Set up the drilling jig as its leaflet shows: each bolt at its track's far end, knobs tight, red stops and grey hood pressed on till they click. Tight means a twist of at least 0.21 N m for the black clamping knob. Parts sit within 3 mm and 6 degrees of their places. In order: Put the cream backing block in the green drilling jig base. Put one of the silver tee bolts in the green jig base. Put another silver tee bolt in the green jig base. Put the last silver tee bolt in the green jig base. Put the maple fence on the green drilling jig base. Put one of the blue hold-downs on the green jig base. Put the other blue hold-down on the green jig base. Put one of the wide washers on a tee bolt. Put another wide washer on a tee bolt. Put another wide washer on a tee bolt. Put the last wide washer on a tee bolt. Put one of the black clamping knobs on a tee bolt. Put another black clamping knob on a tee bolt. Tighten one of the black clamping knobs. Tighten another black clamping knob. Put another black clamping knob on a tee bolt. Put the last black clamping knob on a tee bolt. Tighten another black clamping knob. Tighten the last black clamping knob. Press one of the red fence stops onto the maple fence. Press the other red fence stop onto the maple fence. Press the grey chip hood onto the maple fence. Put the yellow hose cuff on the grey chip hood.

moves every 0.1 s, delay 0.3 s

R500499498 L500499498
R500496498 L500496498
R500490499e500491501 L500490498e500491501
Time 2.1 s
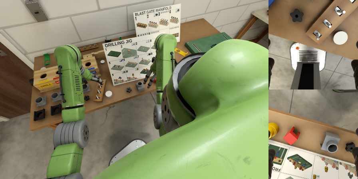C560 R532646359501600499422500438126t518426647i518574647m482574647r482426647e530611288 L432647342501600498577500564126t518574647i518426647m482426647r482574647e443611270

R500481499e500483501 L500482499e500483501
R500475498e500477501 L500475498e500477501
R500475498e500476501 L500474498e500476501
R500476498e500477501 L499476498e499477501
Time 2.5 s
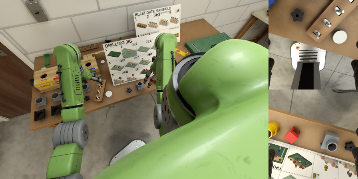C560 R532645359500600499422500438126t518426647i518574647m482574647r482426647e530611288 L432645342501600498577500564126t518574647i518426647m482426647r482574647e443611270

R500478499e500479501 L499478498e499478501
R499483499e500483500 L500483499e500482500
R499491499e499491500 L500491499e500490499
R500497498
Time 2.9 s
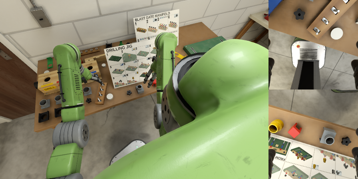C560 R532644359500600499422500438126t518426647i518574647m482574647r482426647e530611288 L432645342501600498577500564126t518574647i518426647m482426647r482574647e443611270

hold
L500499498
L500499498
R498499499500499500500t500502500i500498500m500498500r500502500 L499499497
R487501502500492500500t500508500i500492500m500492500r500508500 L491501487
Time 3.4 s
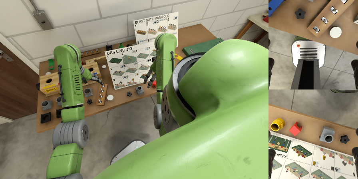C560 R532645359500600499422500438126t518426647i518574647m482574647r482426647e530610288 L432646342501600498577500564126t518574647i518426647m482426647r482574647e443610270

R473502506500484500500t500512500i500488500m500488500r500512500 L482504475e494503478
R458504510500475501500t500511500i500489500m500489500r500511500 L472508462e492502466
R448505513500468501500t500508499i500490499m500490499r500511499 L464510453e492500459
R443506515500464501500t500505500i500489500m500489500r500511500 L461512448e493499456
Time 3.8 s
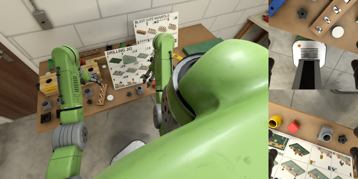C560 R526646360501600498429499429115t518434647i518565647m482565647r482435647e529611289 L428647337501600498577500564126t518574647i518426647m482426647r482574647e442612265

R442504517500463502500t500505500i500489500m500489500r500511500 L460511448e495497459
R444506515500462502500t500506500i500488500m500488500r500512500 L460510450e496496463
R446509509500461502500t500508500i500489500m500489500r500511500e481496518 L461509452e497497468
R453512494501460503500t500508500i500495500m500495500r500505500 L465508458
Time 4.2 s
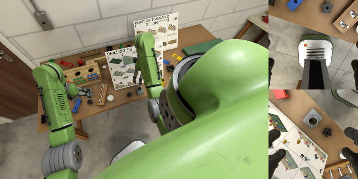C560 R505650368501600497472497404092t518443647i518552647m482552647r482448647e523611299 L413653318501600499577500564126t518574647i518426647m482426647r482574647e440612248

R463514478501460505500t500509500i500495500m500495500r500505500 L472507465
R475517461500460506500t500509500i500496500m500496500r500504500 L482505474
R485520449499460506500t500499500i500496500m500496500r500504500 L489503483
R490521445498462506500t500511499i500479497m500479497r500521497 L495501491
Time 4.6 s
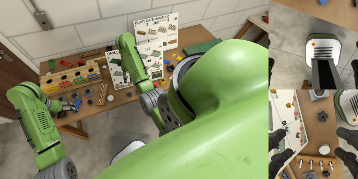C560 R486654368500600496522496402075t518452647i518543647m482543647r482457647e518610303 L400656301501600499577500564126t518574647i518426647m482426647r482574647e439612237

R491521447497463506500t500504500i500499500m500499500r500501500
R491519454496468505500t500513499i500487498m500487498r500513498
R493516463496474503500t500498500i500509501m500509501r500490501
R495511474497482502500
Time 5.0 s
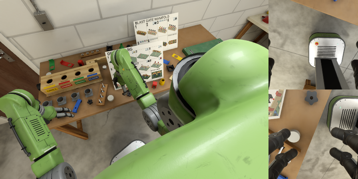C559 R479663349495600493571499430053t518461646i518530646m482530646r482470646e522614291 L396657296501600498577500564126t518574647i518426647m482426647r482574647e439613235

R497506483498489502500
R499503491499494501500r500496500
Ri500502500m500502500
hold
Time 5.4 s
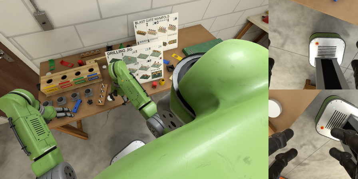C560 R475669335494599487591500460060t518461646i518537647m482537647r482462647e526616282 L396657296501600498577500564126t518574647i518426647m482426647r482574647e439613234

hold
hold
hold
R501499499
L501498498
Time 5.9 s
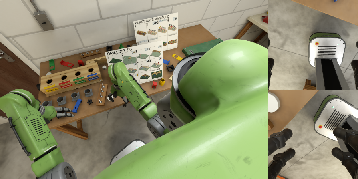C560 R475669334494599486592500462062t518461646i518539647m482539647r482461647e526616282 L396657296501600498577500564126t518574647i518426647m482426647r482574647e439613234

R501499498
hold
hold
hold
B500499499
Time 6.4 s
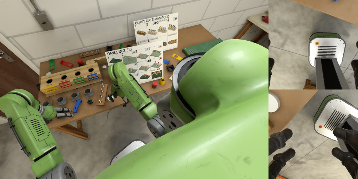C560 R475669334494599486592500462062t518461646i518539647m482539647r482461647e527616281 L396657296501600498577500564126t518574647i518426647m482426647r482574647e439613234

B501494498
B502486495
L502499501 B503477492
L504499503 B503470489
B504463486
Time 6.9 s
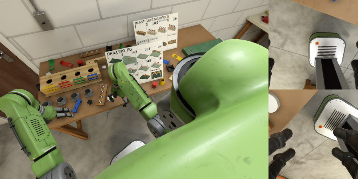C559 R476669334494599486592500462062t518461646i518539647m482539647r482461647e527616282 L396657296501600498577500564126t518574647i518426647m482426647r482574647e440613235

B504457483
B505450481
B506446480
B506442479
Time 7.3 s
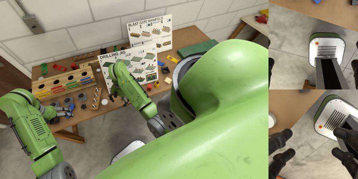C559 R476669334494599486592500462062t518461646i518539647m482539647r482461647e529616284 L396657296501600498577500564126t518574647i518426647m482426647r482574647e442613237

B506439477
B506436476
B507434475
B507434475
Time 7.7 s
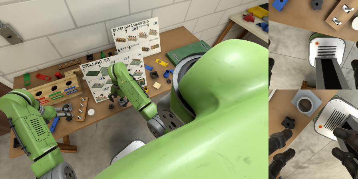C559 R476669334494599486592500462062t518461646i518539647m482539647r482461647e530616284 L396657296501600498577500564126t518574647i518426647m482426647r482574647e442613238

B506435476
B506437477
B506440478
L500499497501500500500 B506444479
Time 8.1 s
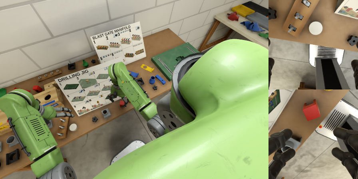C560 R475669334494599486592500462062t518461646i518539647m482539647r482461647e527616281 L396657296501600498577500564126t518574647i518426647m482426647r482574647e439613234

L499500498 B505448480
B505453482
B505459485
B504466487
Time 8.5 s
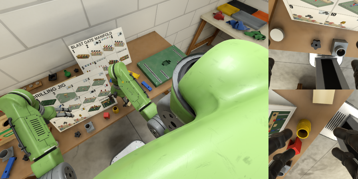C560 R475669334494599486592500462062t518461646i518539647m482539647r482461647e528616282 L396657296501600499577500564126t518574647i518426647m482426647r482574647e441613236

B503474490
B502481493
B501489496
hold
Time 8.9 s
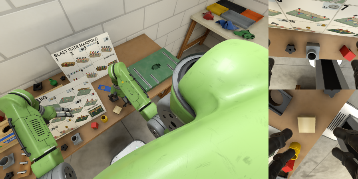C560 R475669333494599486592500462062t518461646i518539647m482539647r482461647e526616280 L395657295501600498577500564126t518574647i518426647m482426647r482574647e438613233

R499499498
hold
hold
hold
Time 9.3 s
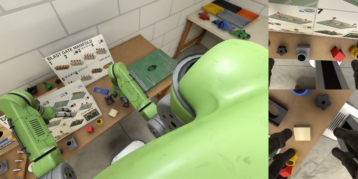C560 R475669333494599486592500462062t518461646i518539647m482539647r482461647e526616280 L395657295501600498577500564126t518574647i518426647m482426647r482574647e438613233

hold
hold
hold
hold
